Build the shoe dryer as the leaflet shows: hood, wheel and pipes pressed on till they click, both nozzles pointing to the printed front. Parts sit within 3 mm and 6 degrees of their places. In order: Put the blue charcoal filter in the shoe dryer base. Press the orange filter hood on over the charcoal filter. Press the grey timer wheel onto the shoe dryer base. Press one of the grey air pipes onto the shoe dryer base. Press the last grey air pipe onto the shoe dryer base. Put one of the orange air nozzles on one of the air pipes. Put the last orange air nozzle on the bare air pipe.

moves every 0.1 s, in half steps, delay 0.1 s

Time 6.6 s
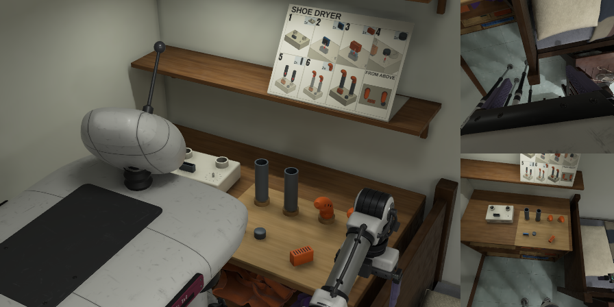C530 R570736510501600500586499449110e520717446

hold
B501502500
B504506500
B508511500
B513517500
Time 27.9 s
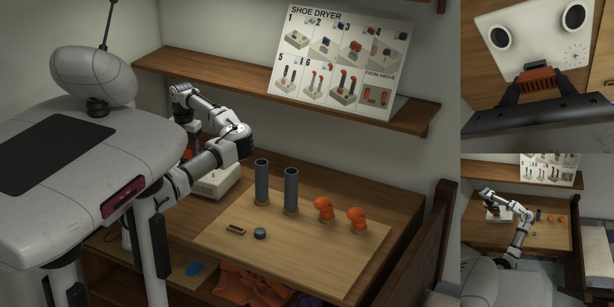C530 R458772727501600499588498453064e504716649

hold
hold
R502514500e503502496
R502526500502500500500e505506495
R500530500
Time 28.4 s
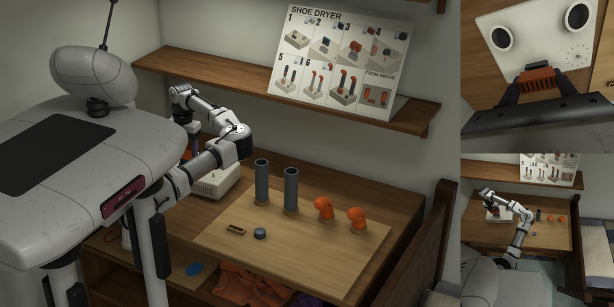C530 R458773728501600499588499452064e503717649

R500526500
R498520500
R500514500
hold
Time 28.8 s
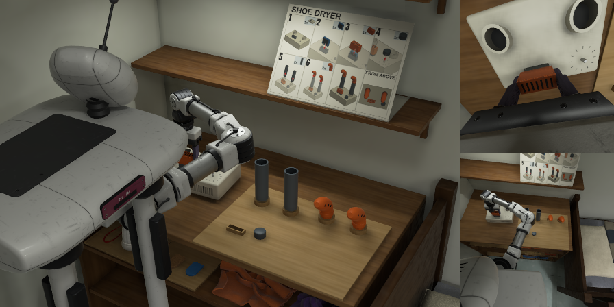C530 R458779728501600500588499452064e504719649

R500502500
hold
hold
R500510500
R500520500
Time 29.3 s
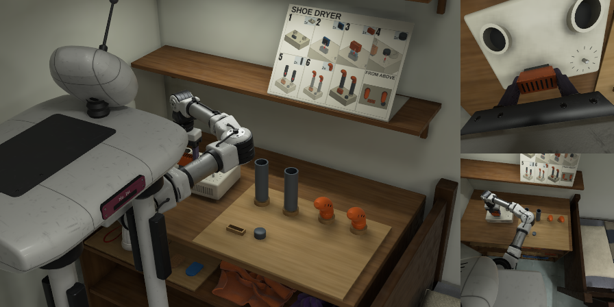C530 R458780728501600500588499452064e504720649

R500522500
R500518500
hold
hold
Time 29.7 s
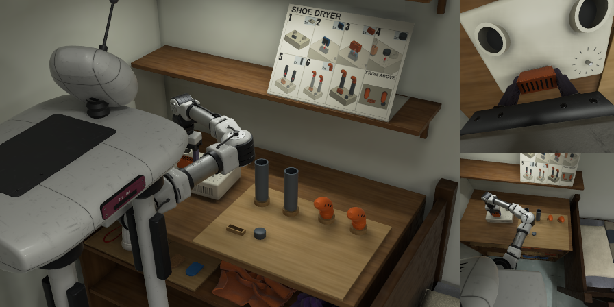C530 R458783728501600500588499452064e504722649

R500504500
R500498500
R500496500
hold
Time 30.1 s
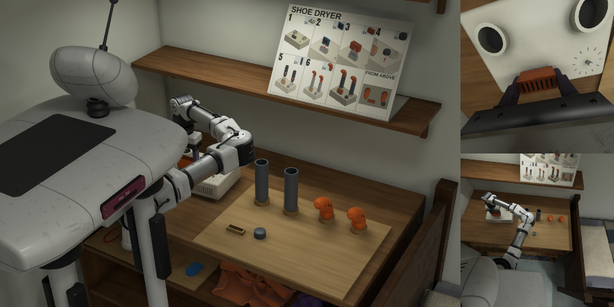C530 R458783728501600500588499452064e504722649

hold
R500498500500500500516
hold
hold
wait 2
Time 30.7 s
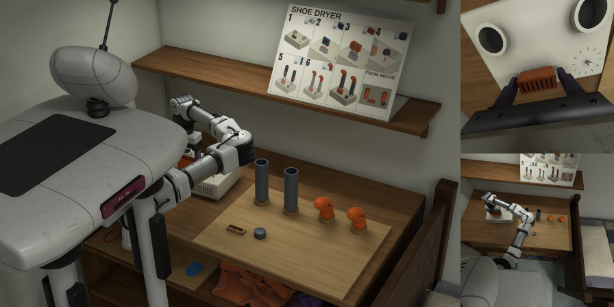C530 R458783728501600500588499452080e504722649

R500502500
hold
hold
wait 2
R500470500e498480500
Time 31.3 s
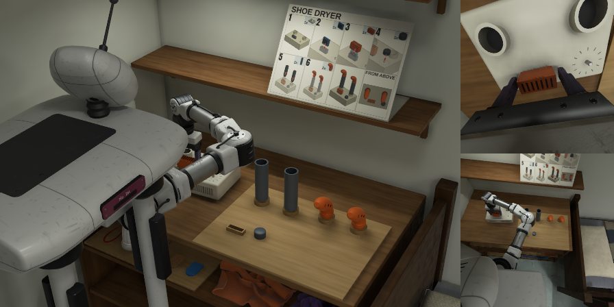C530 R458783728501600500588499452080e504722649

R502438498e499460494
R513414484500502500500
R526414466500506500479
R544440442500510500500
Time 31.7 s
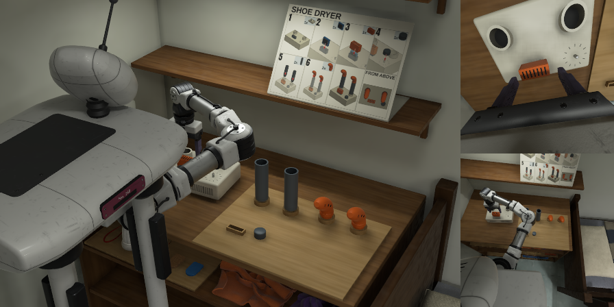C530 R460769726501600501587499451080e504715648

R559474423500514500500e547482421
R567500414498516500500e552492407
R569514412498516500500e548502403
R569524412500518500500e543508400
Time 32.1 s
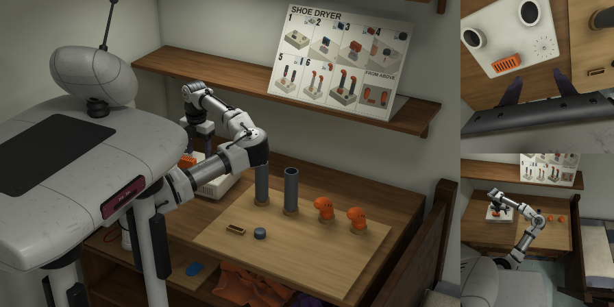C530 R472764710501600501582499443059e514711632

R567528414500518502500e537514399
R567530414498516502500e531518398
R567532414498516500500e522516400
R567534416498518500500e517516397
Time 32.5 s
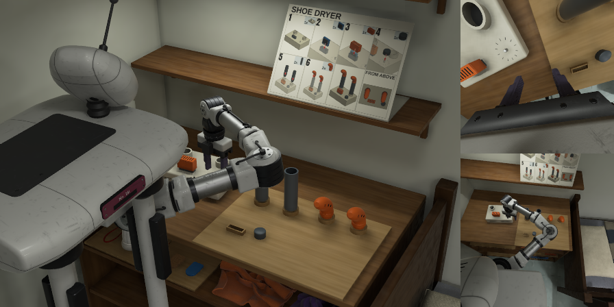C530 R487770691501600501574500433059e522714610

R565536415500518500500e509516398
R565536415500516500500
R564536417500516500500
R564538419498516500500
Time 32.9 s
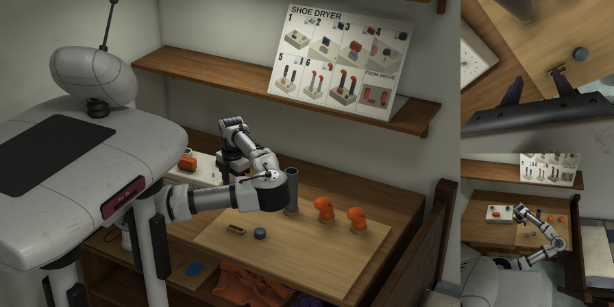C530 R501778673501600501565500424059e524718588

R559540423498516500500e488518415
R557540426500514500500e483516420
R551542433500514500500e482520426
R541544446500510500500e483520443
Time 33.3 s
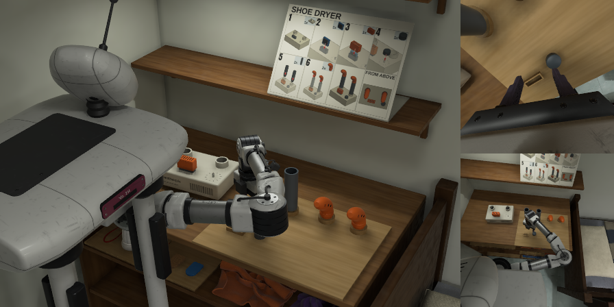C530 R513786657501600501556500417059e521722568

R528542464500506500500
R515528480498504500500
hold
hold
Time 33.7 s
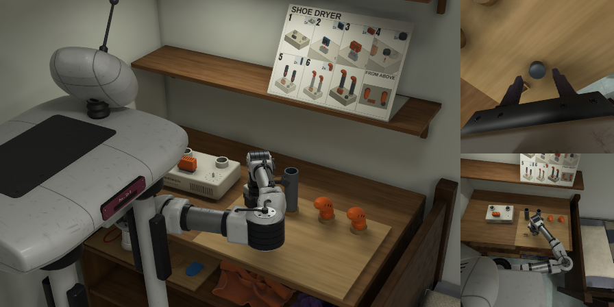C530 R518793651500600500553500415059e519726560

hold
R500518502
R500536502
R500542502
R502536500
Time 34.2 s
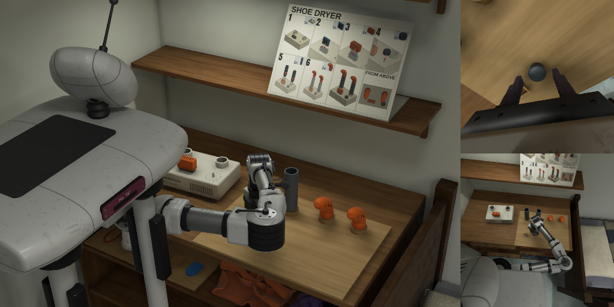C530 R518797651501600500553500415059e519728560

R502522500500500498500
hold
hold
R500498500500500500460
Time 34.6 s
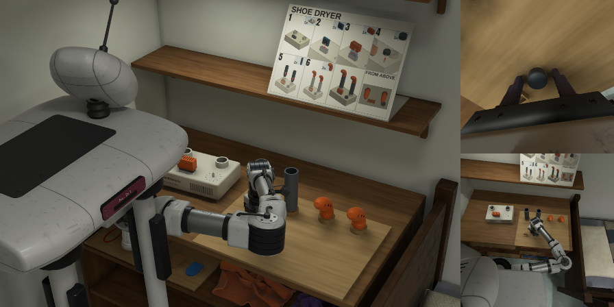C530 R518802651501600500553499415059e519731561

R500500500500500500460
R500500500500500500460
hold
hold
R500500500500500500460
